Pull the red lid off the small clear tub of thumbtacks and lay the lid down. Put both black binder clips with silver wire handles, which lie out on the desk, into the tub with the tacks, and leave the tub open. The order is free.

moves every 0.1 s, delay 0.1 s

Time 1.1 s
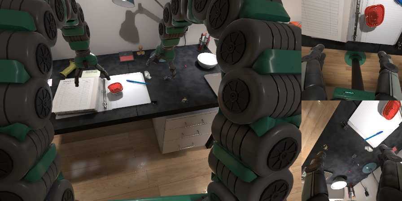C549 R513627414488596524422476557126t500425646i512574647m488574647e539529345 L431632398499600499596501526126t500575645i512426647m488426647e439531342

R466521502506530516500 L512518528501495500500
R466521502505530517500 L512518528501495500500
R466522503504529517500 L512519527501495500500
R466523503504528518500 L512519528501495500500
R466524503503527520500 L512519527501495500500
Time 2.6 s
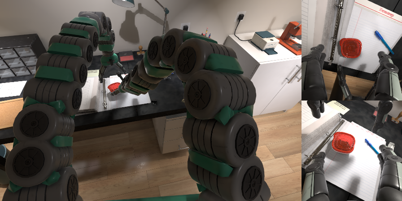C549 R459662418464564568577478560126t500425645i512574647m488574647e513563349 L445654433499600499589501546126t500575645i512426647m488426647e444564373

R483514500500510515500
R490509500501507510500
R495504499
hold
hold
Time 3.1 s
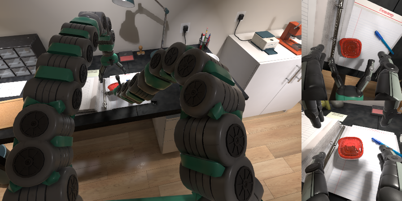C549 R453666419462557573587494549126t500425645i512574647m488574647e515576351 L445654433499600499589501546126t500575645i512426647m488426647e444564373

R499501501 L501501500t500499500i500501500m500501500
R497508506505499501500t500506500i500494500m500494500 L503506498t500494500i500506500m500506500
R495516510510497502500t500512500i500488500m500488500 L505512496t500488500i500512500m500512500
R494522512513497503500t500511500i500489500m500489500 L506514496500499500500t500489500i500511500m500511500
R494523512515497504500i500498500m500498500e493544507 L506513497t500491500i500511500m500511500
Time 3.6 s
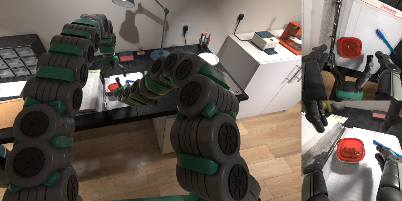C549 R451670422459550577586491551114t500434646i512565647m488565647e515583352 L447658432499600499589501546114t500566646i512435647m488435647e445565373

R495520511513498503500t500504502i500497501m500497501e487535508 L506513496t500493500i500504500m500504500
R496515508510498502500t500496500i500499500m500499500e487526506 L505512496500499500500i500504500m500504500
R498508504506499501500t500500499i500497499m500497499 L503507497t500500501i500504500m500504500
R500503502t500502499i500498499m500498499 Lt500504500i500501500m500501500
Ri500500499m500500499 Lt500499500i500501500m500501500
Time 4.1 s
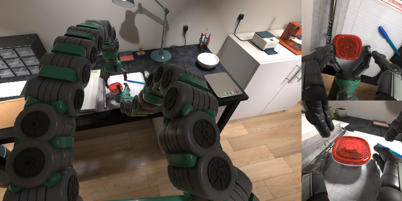C549 R449678426455534582584486552107t500436646i512560647m488560647e511599355 L449663430499600499588501548098t500559646i512444647m488444647e447567373

Rt500512501i500492501m500492501 Lt500491500i500506500m500506500
Rt500501500i500499500m500499500 Lt500498499i500500499m500500499
Rt500502500i500496500m500496500 Lt500496500i500503500m500503500
R500500500t500510500i500505500m500486500 Lt500503499i500497500m500497500
Rt500523502i500513498m500482501
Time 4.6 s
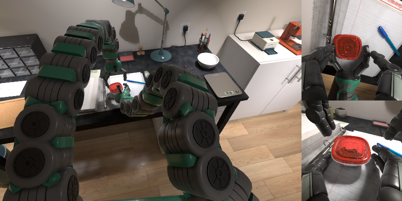C549 R449678426455534583584486552096t500443646i512556647m488556647e511600355 L449663430499600499588501548092t500555646i512446647m488446647e447567373

Rt500522501i500518495m500482500
Rt500522499i500518495m500483499
Rt500515498i500517493m500483498
Rt500518496i500513494m500483497
Rt500523495i500511495
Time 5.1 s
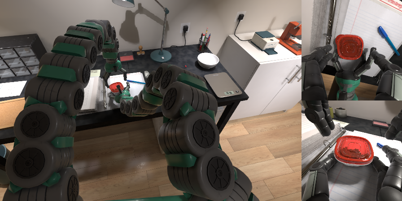C549 R449678426455534583584486552077t500466648i512580641m488539647e511600355 L449663430499600499588501548096t500557645i512444647m488444647e447566373

Rt500523494
Rt500523494i500506498
Rt500523493i500505498
Rt500523493i500505497
hold
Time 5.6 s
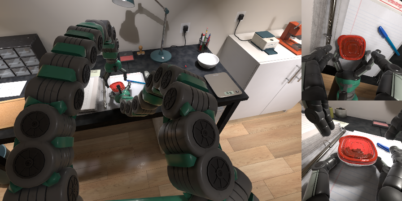C549 R449678426455534583584486552078t500474647i512592636m488546647e511600355 L449663430499600499588501548096t500557645i512444647m488444647e447567373

hold
L502505499500500501500
L504511499499500502500
L505514499
L504515499
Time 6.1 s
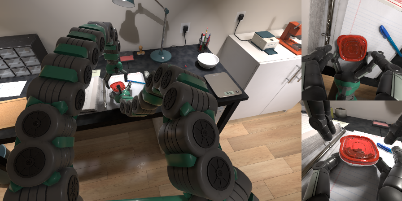C549 R449678426455534583584486552078t500476646i512595634m488548647e511600355 L450666430498600498588503548096t500557645i512444647m488444647e448568373

L502514499500500501500
L501511499
L500506499
L500502500
hold
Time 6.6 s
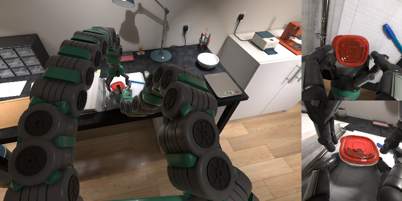C549 R449678426455534583584486552078t500476646i512595634m488548647e511600355 L451671430497600498588504548096t500557645i512444647m488444647e450572375

hold
Lt500495500i500502500m500502500
Lt500493500i500505500m500505500
hold
Li500505500m500505500
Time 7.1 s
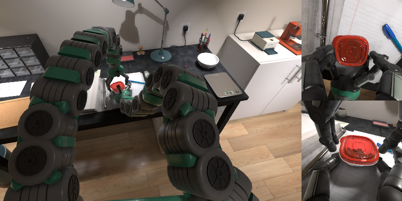C549 R449678426455534583584486552078t500476646i512595634m488548647e511600355 L451671430497600498588504548088t500552645i512447647m488447647e450572375

Li500505500m500505500
Li500505500m500505500
Lt500498500i500500499m500505500
Lt500497500i500499500m500505500
Lt500496500m500501500
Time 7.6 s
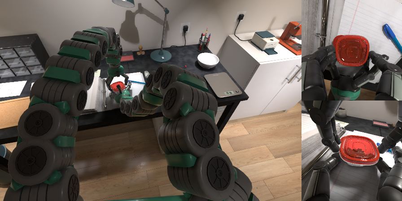C549 R449678426455534583584486552078t500477646i512595634m488548647e511600355 L451671430497600498588504548081t500550645i512451646m488453647e450572375

Lt500496500i500505500m500504500
Lt500486500i500514500m500512500
Lt500477498i500521499m500520498
Lt500474497i500520499m500522498
Lt500473496i500520498m500523497
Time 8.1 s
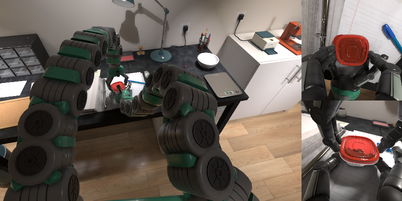C549 R449678426455534583584486552078t500477646i512595634m488548647e511600355 L451671430497600498588504548075t500547646i512455647m488455647e450572375

Lt500472496i500520498m500523497
hold
hold
hold
L500500500
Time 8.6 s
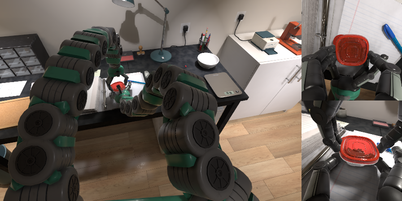C549 R449678426455534583584486552078t500477646i512595634m488548647e511600355 L451671430497600498588504548075t500547646i512455647m488455647e450572375

L499499500
L499498500
L499498500
L499497499
hold
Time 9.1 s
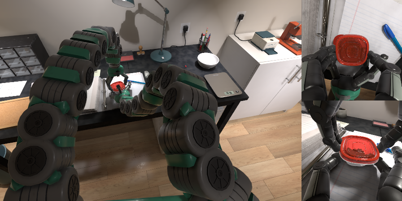C549 R449678426455534583584486552078t500476646i512595634m488548647e510600355 L451670430497600498588503548074t500547646i512455647m488455647e450571374

hold
L500498500
L500498500
L500498500
hold
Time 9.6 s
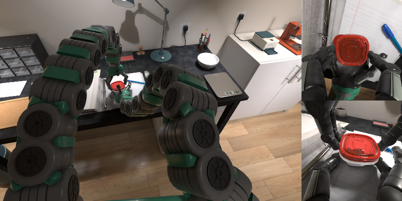C549 R449678426455534583584485552078t500476646i512595634m488548647e511600355 L451669429497600498588504548074t500547646i512455647m488455647e450570374

L500498500
L500498500
hold
L500499500
hold
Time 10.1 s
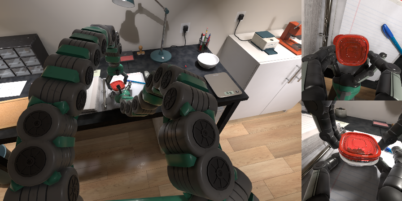C549 R449678426455534583584486552078t500477646i512595634m488548647e511600355 L451668429497600498588504548074t500547646i512455647m488455647e450570374

hold
hold
Rt500500499i500502500m500486500 L500499500t500477497i500517498m500519498
R501500501t500499500i500499500m500500501 L500497501t500480498i500514499m500516499
R502500502i500501500m500501500 L500495500t500483498i500513499m500515499
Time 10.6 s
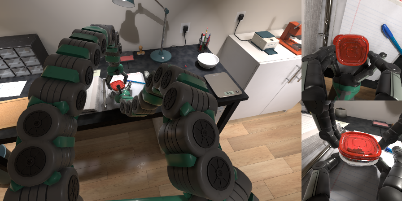C549 R449678426455534583584486552080t500474647i512596633m488547647e511600355 L451668429497600498588504548075t500547646i512455647m488455647e450570374

R504500502t500501500m500503500 L500495500t500484499i500511500m500514499
R504499502t500500499m500502499 L500494500t500485499
R504499501t500498500m500502500 L500494500t500486499i500510499m500513499
R508497493497500500500t500488499i500491506m500509500 L500495500t500487499
R512494483492501500500t500479499i500485510m500514500 L501496501i500509499m500512499
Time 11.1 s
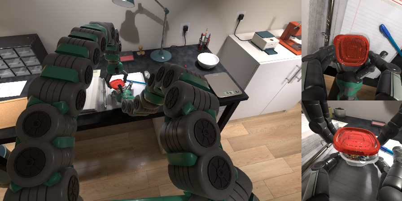C549 R451678427455535582584486552084t500473646i512596634m488552647e512599356 L451665429497600498588504548075t500547645i512455647m488455647e450568373

R513484476485503498500t500472499i500483510m500515500e513456494 L501496501
R514475474479503496500t500474499i500487507m500513499e505435490 L500497500t500487499
R519473484479501492500t500482499i500491504m500506499e504433490 L499498500
R521475494483498490500i500495503m500501500e502441492 Lt500488499i500508500
R522477500485496489500t500496500i500497502m500497500e495446493 L500499500m500511499
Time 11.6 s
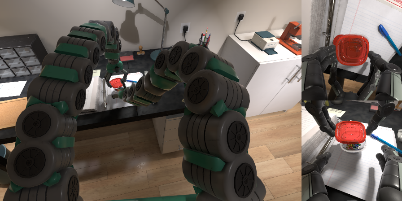C549 R460669416462560570586494551118t500438645i512577645m488570647e518577352 L451663430497600498588504548076t500548645i512455646m488455647e450567373

R530481505489491485500i500498501m500496500e495453495
R539484511493485482500m500495500 L500498499
R546489517494481481500m500496500
R547493520494480481500
R547496525495479481500 L507500499
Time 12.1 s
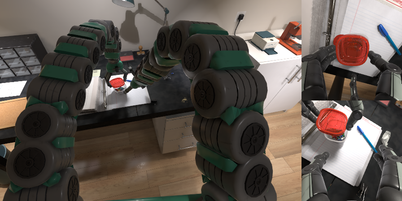C549 R479661421469579553567479571116t500436645i512574647m488564647e520556352 L451663429497600498588504548076t500548645i512455646m488455647e450567373

R548499530495478482500 L517500497
R547500534494478484500 L528500494
R545499535494477485500 L536500492500500499500
R538498536495479487500 L537500492
R531500535495481489500 L533500492
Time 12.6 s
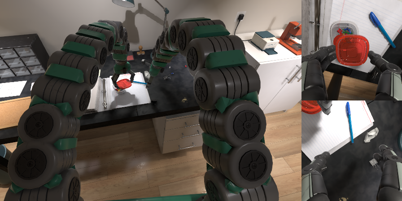C549 R504660438478592533525473593116t500436645i512574646m488563647e529556365 L464663427498600499588503548076t500548645i512455646m488455647e457565371

R525500533495482491500 L529502493
R524505530496483492500i500499500 L525509494
R524508526496484493500i500498500 L520515494
R523510524496485494500i500497500 L516518495
R522512520497486495500i500496500 L511520497
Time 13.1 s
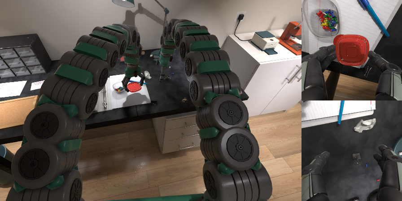C549 R517662454484597517491481598115t500436645i512572647m488563647e536569382 L477667424498600498588503548076t500548645i512455646m488455647e467567370

R520512517497487496500i500496500 L505522499
R518511514497489497500i500496500 L502520501
R515512512497491497500i500496500 L502516501
R511508508499493498500i500496500 L501511500
R505505504500497499500i500497500
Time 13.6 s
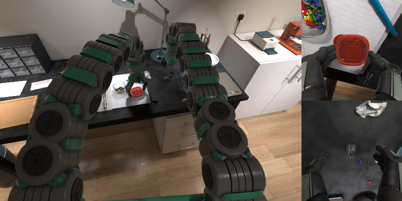C549 R527668462489599508469489594111t500436645i512566647m488563647e542590393 L480677423498600498588503548076t500548645i512455646m488455647e470573371

L500502500
R499501500500500500500
hold
R499501500t500504500i500497500m500496500 Lt500492500i500505500m500507500
R499502501498500500500t500509500i500491500m500491500 Lt500499500i500501500m500501500
R500503500t500511500i500489500m500489500 Lt500501500i500499500m500499500
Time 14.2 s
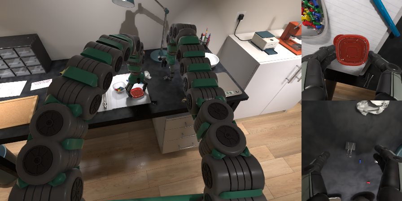C549 R528668462489599508468489594108t500437645i512563647m488562647e542593394 L480678423498600498588503548076t500548645i512454646m488455647e470574372

R500506499t500509500i500489500m500489500 Lt500501500i500498500m500499500
R500508498t500506500i500489500m500489500 L500496500t500502500i500498500m500498500
R500510498t500504500i500489500m500489500 L501485500t500502500i500497500m500497500
R500511499t500505500i500489500m500489500 L506477498501504500500t500507500i500493500m500492500
R500511499t500507500i500489500m500488500 L520477491503515500500t500508500i500491500m500490500
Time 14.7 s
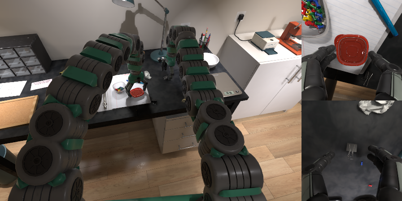C549 R528672462489599506468491594079t500449646i512546647m488545647e542597395 L480675423498600498588503548081t500551645i512452647m488453647e470573371

R500512499t500509500i500488500m500488500 L534482484505526501500t500506500
R500511499t500509500i500495500m500495500 L541489480505531502500
R499509500500500500500t500509500i500495500m500495500 L539498479505531503500m500499500
R499507500t500511500i500496500 L536499482504528503500
R500506501t500502499i500495499m500496499 L530501485503523503500
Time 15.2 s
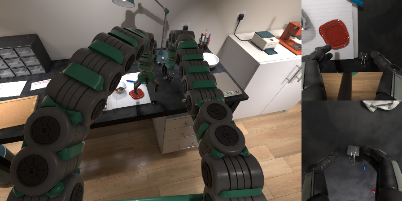C549 R528678461489599506468491594055t500461646i512533647m488533647e542599395 L496668415497600508600503506098t500558645i512444647m488443647e485563359

R500504500t500501500i500499500m500499500 L523501488502518503500
R500503500t500501500i500499500 L516500492502513502500
Rt500505500i500497500m500497500 L508499497
Rt500509499i500493499m500493499
Rt500511498i500492498m500492498
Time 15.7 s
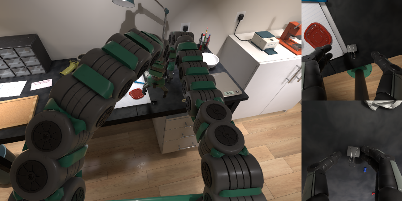C549 R528679461489599506468491594046t500466645i512529647m488530647e542600395 L507668410495599513597508477098t500558645i512443647m488443647e494562352

Rt500500501i500503500m500502500
Rt500500501i500498501m500498501 L500501500t500495500i500504500m500503500
R498500500t500502501i500497501m500497501 L500502500t500489500i500510500m500509500
Rt500503501i500496500 L500503500t500488500i500512500m500512500
R498501500t500504501i500495500m500495500 L500505500i500512500m500512500
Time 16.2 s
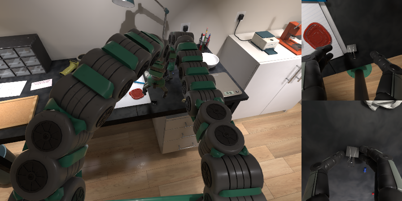C549 R528679461489599506468491594033t500474645i512524647m488524647e542600395 L507668410496599513597507477089t500553645i512447647m488446647e494562352

Rt500504500i500496500m500496500 L499508499t500495500i500512500m500512500
Rt500501500i500499500m500499500 L499511499t500496500i500512500m500512500
R500502500t500504499i500499499m500497499 L499513499t500495500i500512500m500512500
Rt500507498i500497499m500495498 L499513499t500493500i500505500m500506500
Rt500508497i500496498m500493497 L499512499t500489500i500505500m500505500
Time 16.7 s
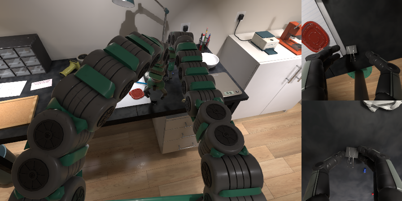C549 R527679461489599506468491594027t500476645i512520646m488521647e542600395 L507673410496599513597507477061t500543645i512466647m488465647e495565353

L501511499t500499500i500501500m500501500
Rt500507498i500496499m500492498 L501510499t500497499i500505499m500505499
Rm500492498 L501508500t500497500i500502500m500503500
L501506500t500495500m500502500
L501505500t500496500
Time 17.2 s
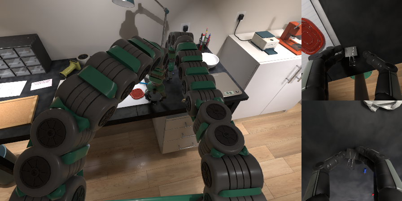C549 R527680461489599506468491594021t500480644i512516645m488520646e542600395 L507678410495599513597507477047t500535645i512471646m488471646e495568354

Lt500499500i500502500m500502500
Li500501500m500499500
Lt500499500i500501500m500501500
Lt500495499i500503499m500503499
Lt500492499i500505499m500506499
Lt500498500i500503500m500503500
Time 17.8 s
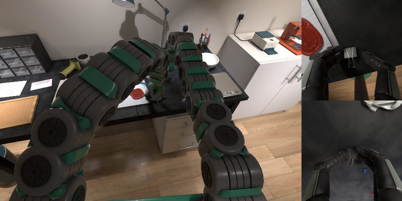C549 R527680461489599506468491594021t500480644i512516645m488520646e542600395 L507679410496599513597507477042t500531645i512472646m488472646e495569354

L500501499t500495501i500503501m500503501
L500501498t500497501i500503501m500503501
Lt500496500i500504500m500504500
Lt500495500i500505500m500505500
Lt500497499i500502499m500502499
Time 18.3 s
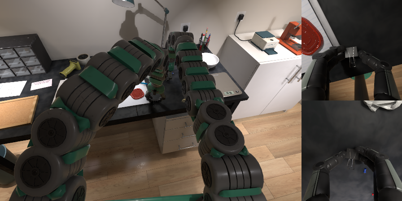C549 R527680461489599506468491594021t500480644i512516645m488520646e542600395 L507679409495599513597508477030t500524645i512478647m488477647e496569354

Lt500495499i500503499m500504499
Lt500493497i500505498m500507498
hold
Lt500494498i500504499m500509498
hold
